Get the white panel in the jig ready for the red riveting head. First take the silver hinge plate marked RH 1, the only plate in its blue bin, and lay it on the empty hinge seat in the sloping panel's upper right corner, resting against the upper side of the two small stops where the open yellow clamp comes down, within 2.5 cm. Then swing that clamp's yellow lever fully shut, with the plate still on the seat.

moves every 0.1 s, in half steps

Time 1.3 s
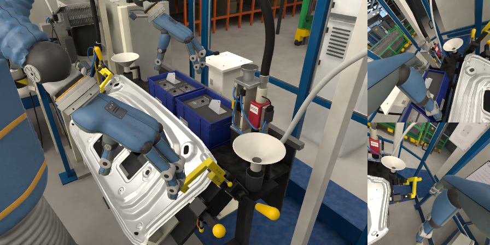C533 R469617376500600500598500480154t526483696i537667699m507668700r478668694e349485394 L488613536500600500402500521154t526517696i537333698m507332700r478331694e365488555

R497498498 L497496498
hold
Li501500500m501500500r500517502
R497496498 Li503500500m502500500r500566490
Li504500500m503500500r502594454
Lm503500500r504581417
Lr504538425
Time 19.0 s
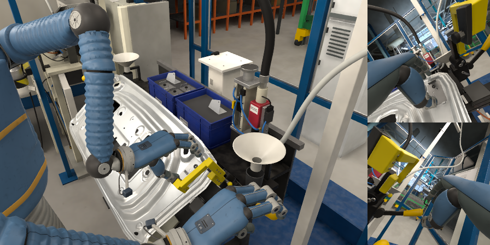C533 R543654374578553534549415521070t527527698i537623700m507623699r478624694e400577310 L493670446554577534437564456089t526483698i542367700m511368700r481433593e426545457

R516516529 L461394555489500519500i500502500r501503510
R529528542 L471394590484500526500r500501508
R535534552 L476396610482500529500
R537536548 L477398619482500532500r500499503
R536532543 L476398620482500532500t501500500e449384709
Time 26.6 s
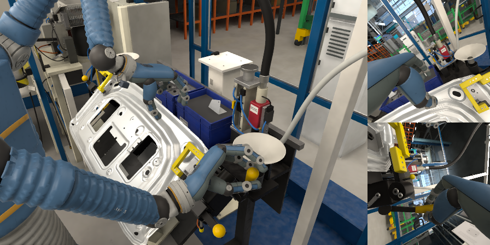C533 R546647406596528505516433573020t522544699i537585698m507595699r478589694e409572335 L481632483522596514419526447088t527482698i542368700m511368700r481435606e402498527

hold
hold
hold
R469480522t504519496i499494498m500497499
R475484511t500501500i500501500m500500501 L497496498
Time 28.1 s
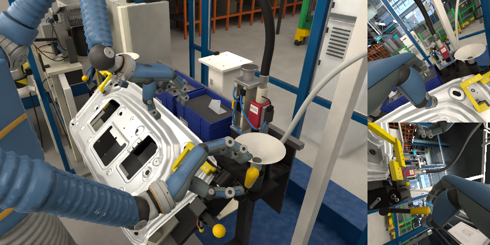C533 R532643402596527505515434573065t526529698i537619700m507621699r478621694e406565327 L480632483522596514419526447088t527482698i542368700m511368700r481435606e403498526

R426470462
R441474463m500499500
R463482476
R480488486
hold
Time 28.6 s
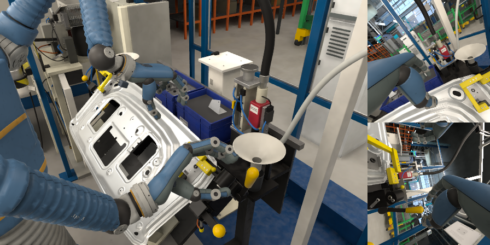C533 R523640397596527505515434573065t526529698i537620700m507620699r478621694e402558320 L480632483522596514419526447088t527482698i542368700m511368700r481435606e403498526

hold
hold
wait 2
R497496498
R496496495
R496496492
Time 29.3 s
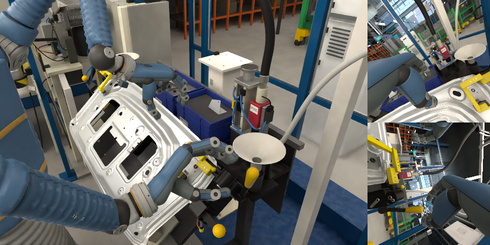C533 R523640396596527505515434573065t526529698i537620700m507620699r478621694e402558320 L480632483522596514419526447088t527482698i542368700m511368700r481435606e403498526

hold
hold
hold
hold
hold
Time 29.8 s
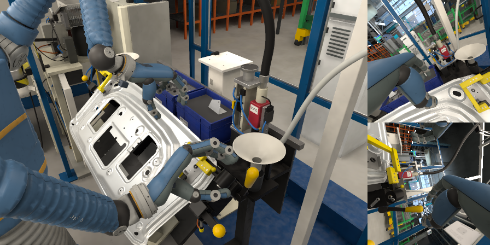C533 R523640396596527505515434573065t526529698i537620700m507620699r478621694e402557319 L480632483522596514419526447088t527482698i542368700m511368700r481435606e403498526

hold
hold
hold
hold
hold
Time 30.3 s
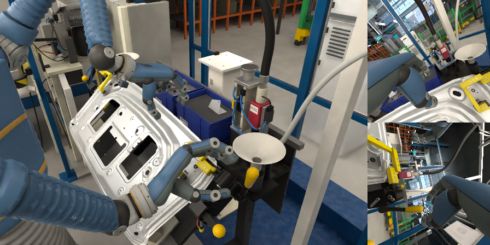C533 R523640396596527505515434573065t526529698i537620700m507620699r478621694e402557319 L480632483522596514419526447088t527482698i542368700m511368700r481435606e403498526

done
